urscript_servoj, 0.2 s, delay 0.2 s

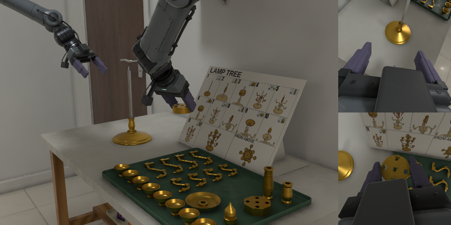R joints 10 69 -75 126 24 -44 57, 354 -255 182, 66 12 -74, 18 -98 0, 58. L joints 24 76 -60 113 -31 16 35, 362 238 238, 16 -75 -64, -98 -21 0, 94. Torso joints 623. Base. Camera -458 -1063 450, 66 71 -25, 73 -69 -2
servoj([0.1720, 1.2041, -1.3077, 2.1905, 0.4177, -0.7765, 0.9978]) # right
rq_move(97) # right
servoj([0.4128, 1.3330, -1.0494, 1.9642, -0.5483, 0.2840, 0.6151]) # left
rq_move(0) # left
set_torso([0.623])
set_base([0.000, 0.000, 0.0000])

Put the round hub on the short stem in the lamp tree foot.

servoj([0.2501, 1.1125, -1.2760, 2.2768, 0.2848, -0.9171, 0.9678]) # right
rq_move(124) # right
servoj([0.4141, 1.3350, -1.0481, 1.9662, -0.5493, 0.2849, 0.6172]) # left
set_torso([0.621])
